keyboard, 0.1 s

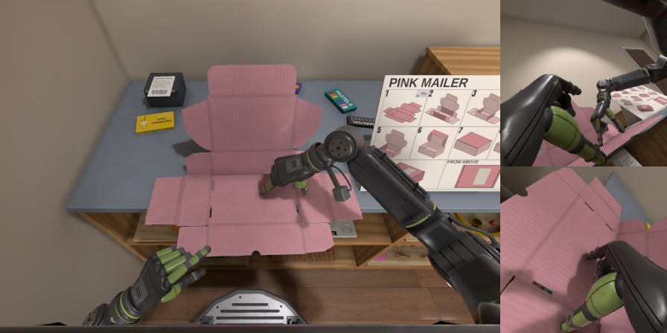R 91 558 323, 1 100 9, -100 1 -3, 72, tips 15 -13 123, 15 106 123, 6 43 74, -10 40 66, -21 39 60. L -97 504 124, 81 25 54, -21 97 -14, 71, tips 15 12 123, 15 -104 124, 6 -44 74, -10 -40 66, -21 -39 60. Base. Head 0 54. Camera 572, 0 81 59, 100 0 0

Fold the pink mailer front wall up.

R> w1 x1 L> d9 f10 w2 x1
